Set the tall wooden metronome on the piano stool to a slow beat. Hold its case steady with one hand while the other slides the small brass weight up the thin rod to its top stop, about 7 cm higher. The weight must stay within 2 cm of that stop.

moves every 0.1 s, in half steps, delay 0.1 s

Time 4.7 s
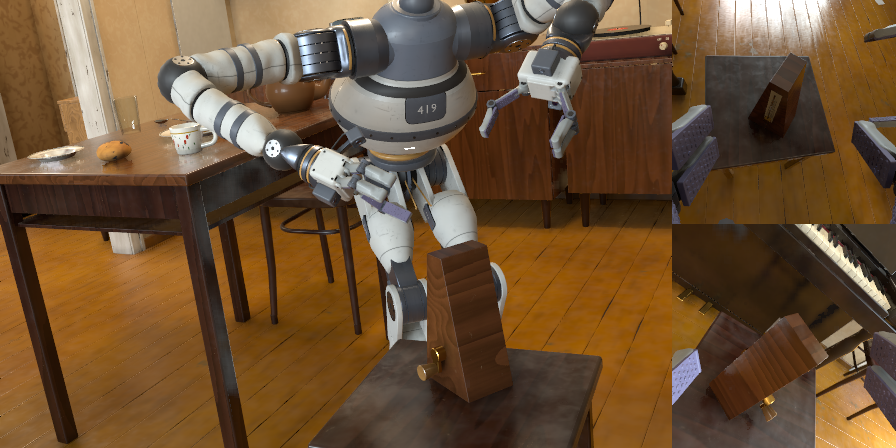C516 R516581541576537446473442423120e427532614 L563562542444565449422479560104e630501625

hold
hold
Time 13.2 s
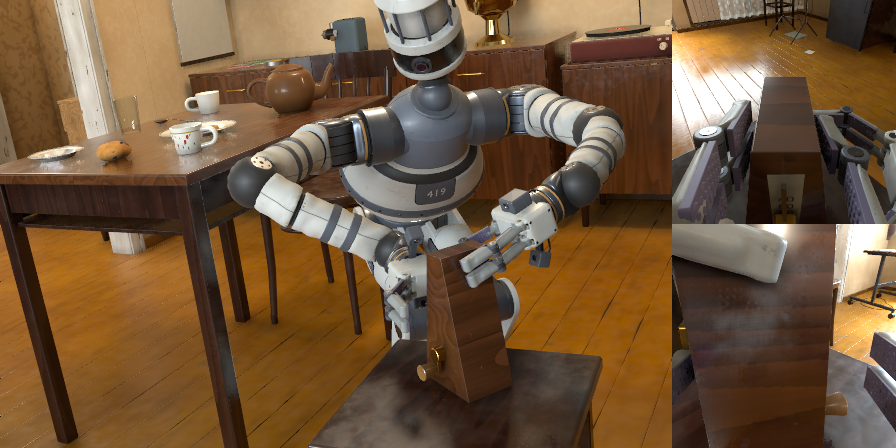C516 R528615517526512404404500474120e454575582 L534599516414529458456500590050e612575602

R499484499e470548521
Re484530512
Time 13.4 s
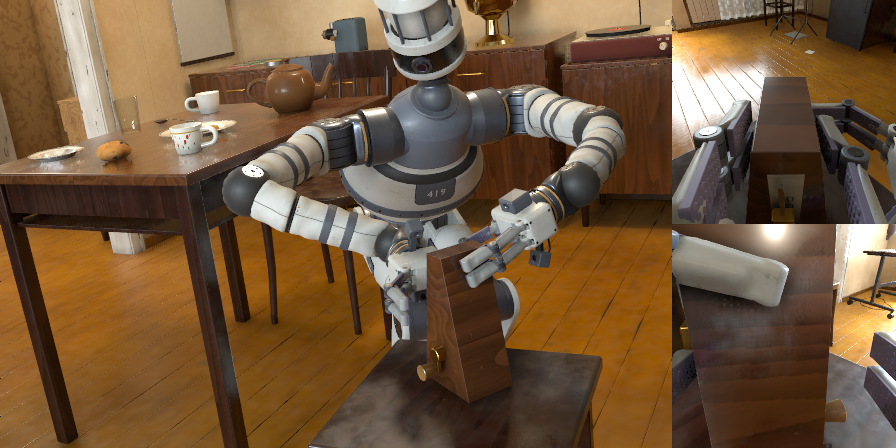C516 R528613517526513404404500474120e451580584 L534599516414529458456500590050e612575602

hold
hold
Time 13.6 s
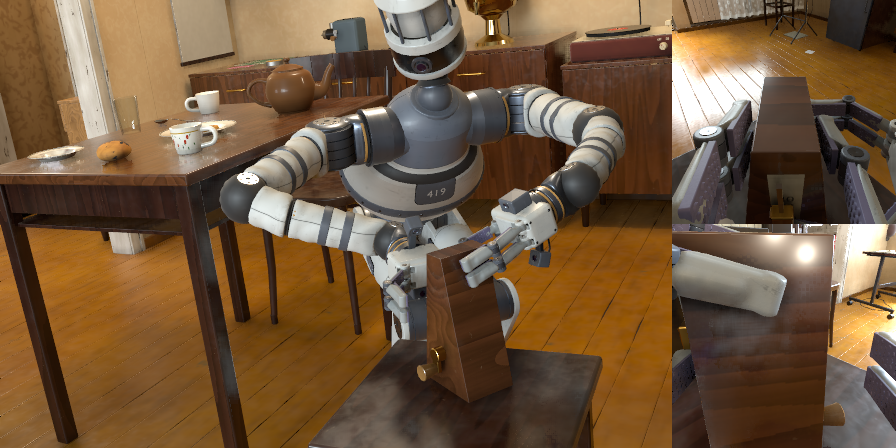C516 R527613517526512404404499474120e451581585 L534599516414529458456500590050e612576602

hold
hold
R500508500 L500502500500500500540
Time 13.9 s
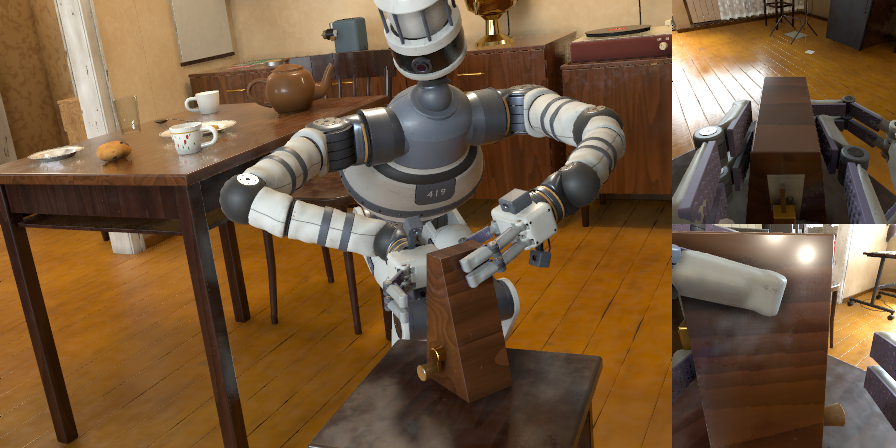C516 R527613517526512404404500474120e451582585 L534599516414529458456500590050e612576602

R499516501 L500502500500500500540
R499518504 L499502499500500500540
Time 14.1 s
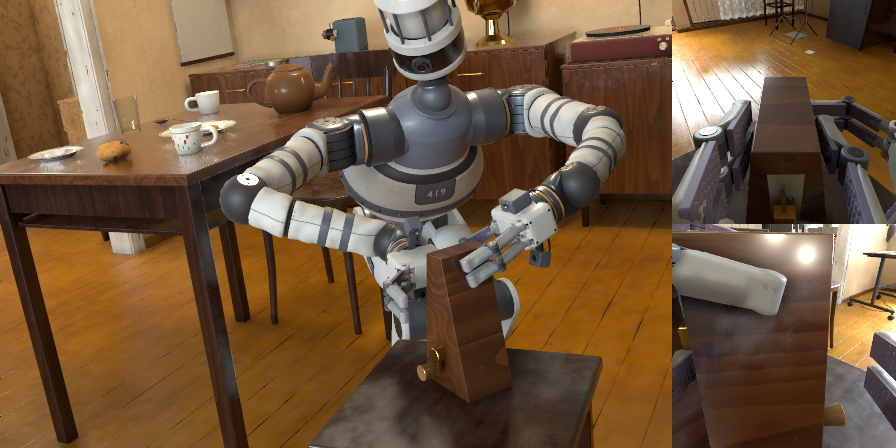C516 R527614517526512404404500473120e451582585 L534599516414529457456500590050e612576602

R497516511 L499502499500500500540
R494512523 L499502499500500500540
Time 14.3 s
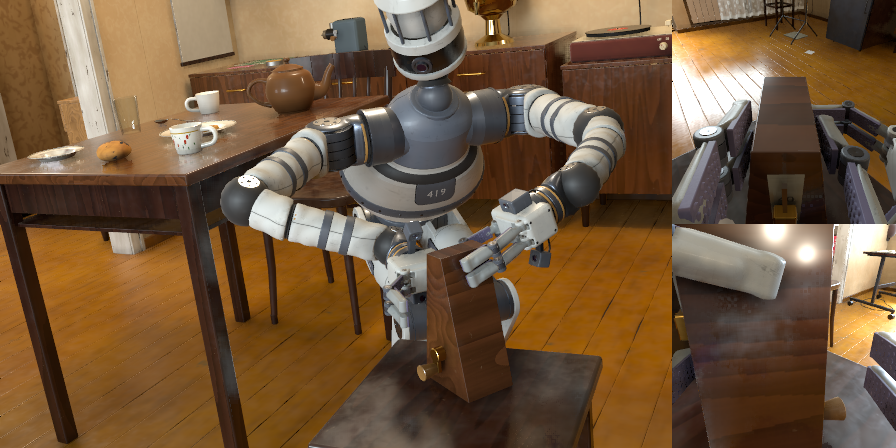C516 R527616518526512404404500473120e451583585 L534599516414529457456500590051e612576602

R491506534 L500500500500500500540
R488502545 L501500501500500500521
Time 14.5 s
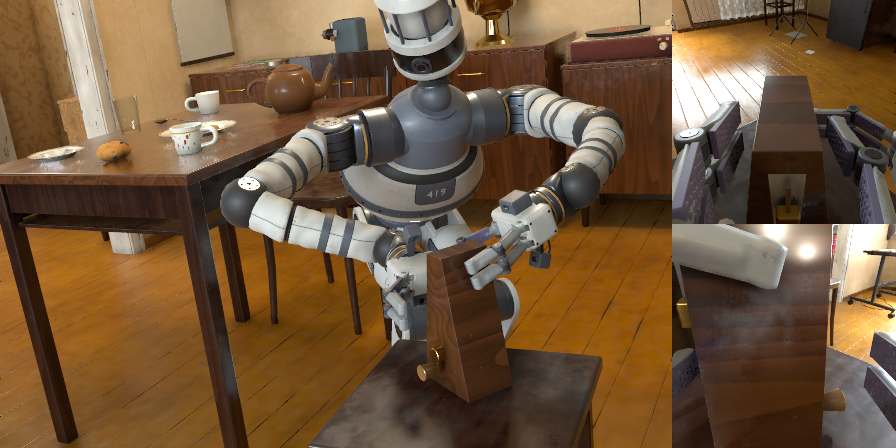C516 R526617521526512404404500473120e449583586 L534599516414529457456500590089e612576602

R485502551 L501500501
R485500554 L508498506
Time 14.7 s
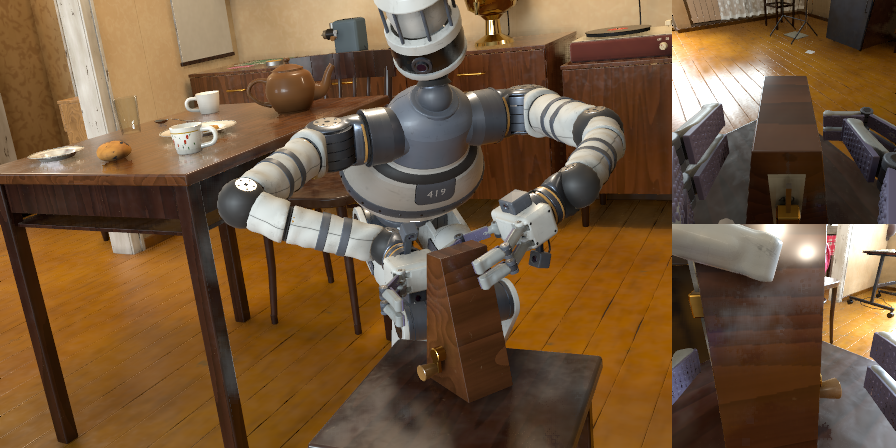C516 R525617526526512404404500473120e447584587 L534599516414529457456500590094e612576602

R486498555 L524496513
R485498554 L553494523
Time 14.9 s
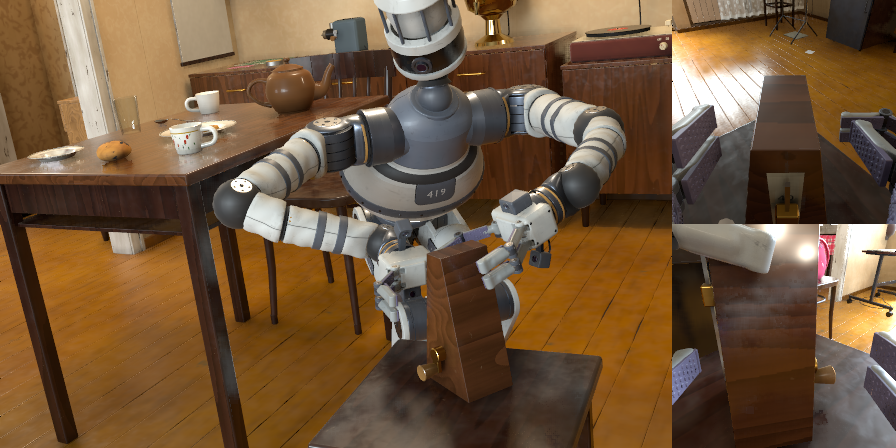C516 R524617531526512404404500473120e445584589 L535599517414529457456500590100e615575602

R485498551 L577492537
R488498545 L588490542
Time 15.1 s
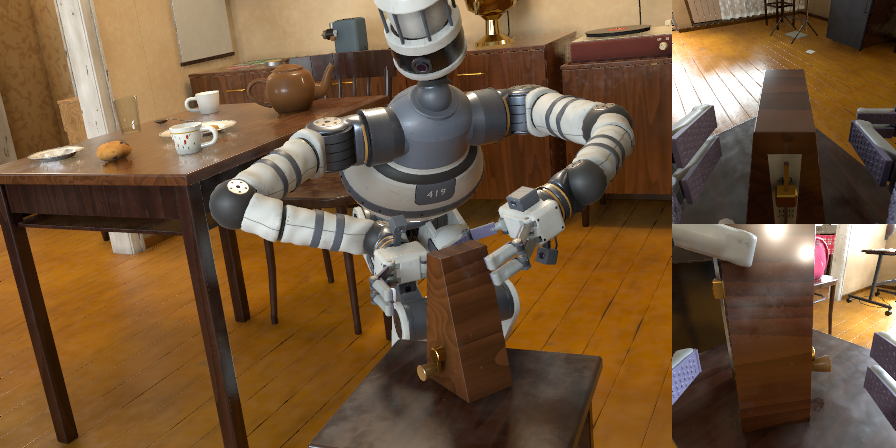C516 R522617537526512404404500473120e443584590 L541598520414529457455501589100e624574605

R492498538 L581490541
R493500527 L566492534
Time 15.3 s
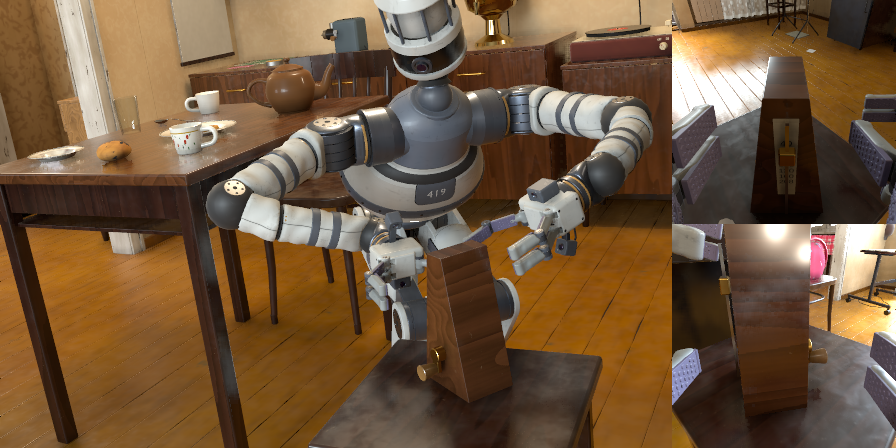C516 R521616542526512404404500473120e442585591 L550597524415529456455501589100e633573610

R494500520 L551494526
R497500511 L528498515
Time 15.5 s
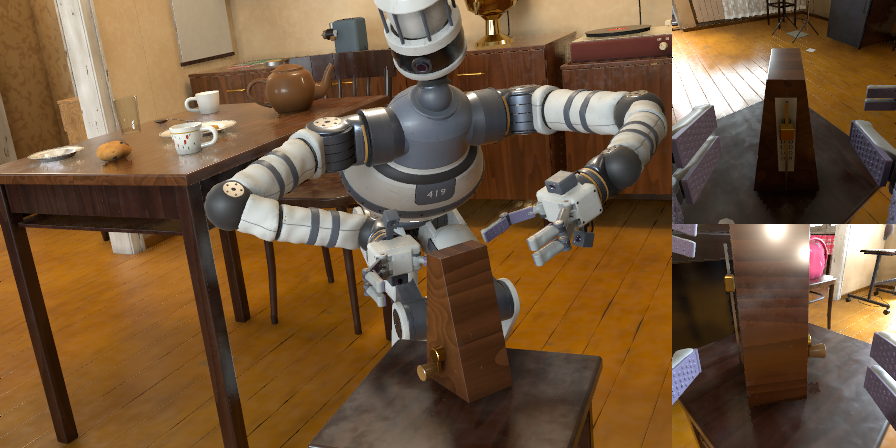C516 R520616544526512404404500473120e442585592 L557596527415529457455501589100e638572613

hold
hold
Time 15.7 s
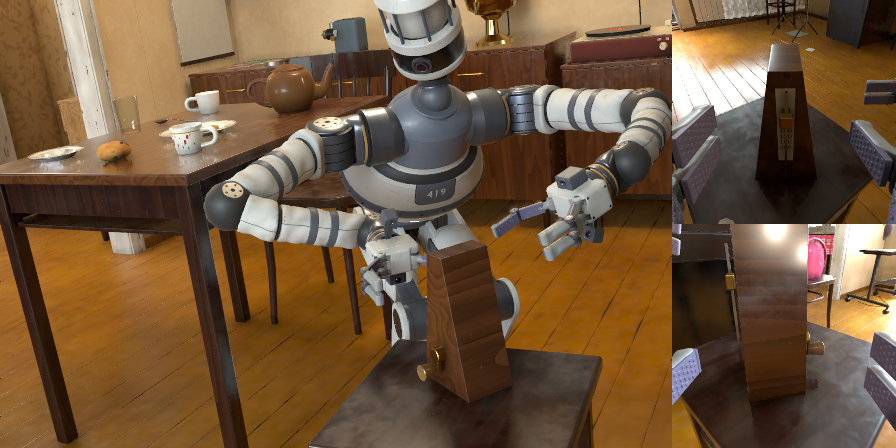C516 R520616545526512404404500473120e442585592 L559596529414529457455501589100e639572613

hold
hold
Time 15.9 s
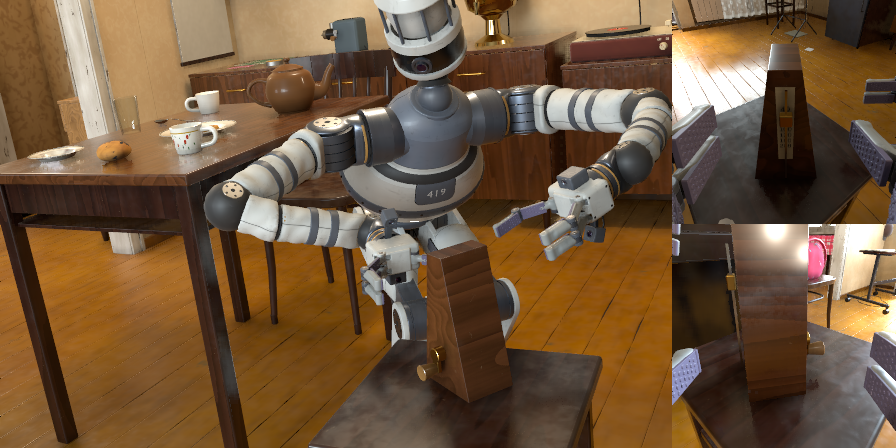C516 R520616545526512404404500473120e442585592 L559596529414529457456500590100e639572613

hold
hold
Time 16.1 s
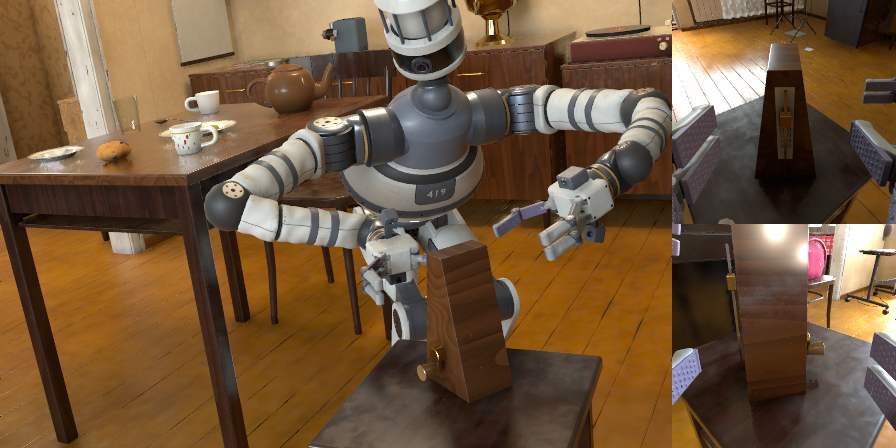C516 R520616545526512404404500473120e442585592 L559596529414529457456500590100e638572613

hold
hold
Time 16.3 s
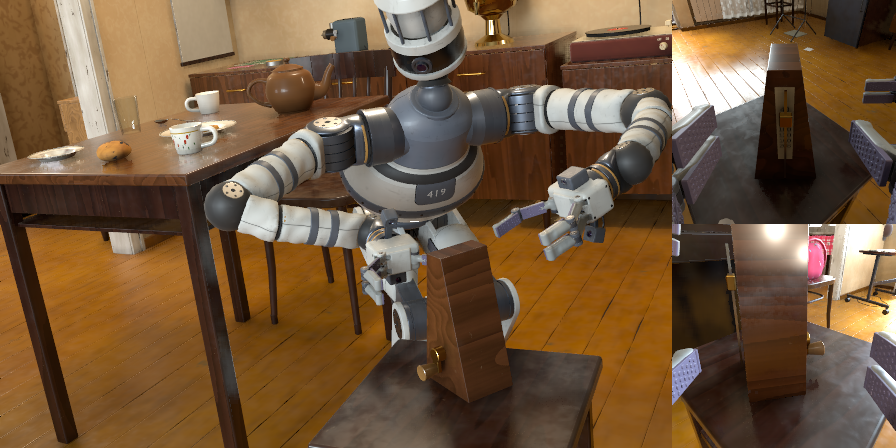C516 R520616545526512404404500473120e442585592 L559596529414529457456500590100e638572613

hold
hold
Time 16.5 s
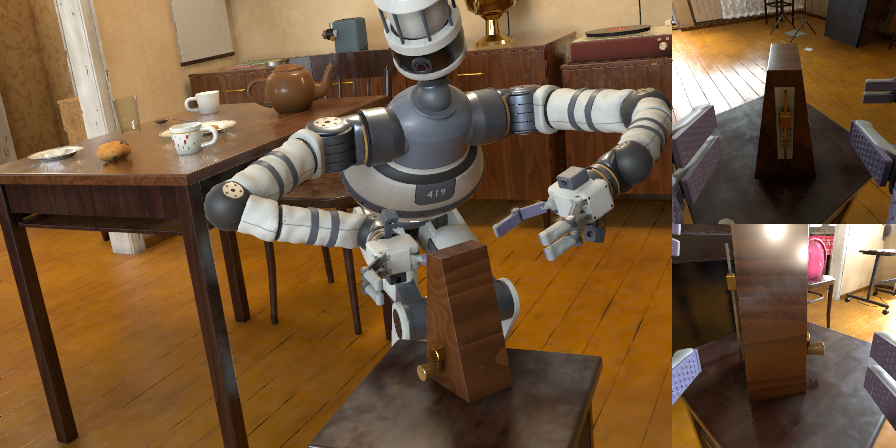C516 R520616545526512404404500473120e442585592 L559596529414529457456500590100e638572613

done
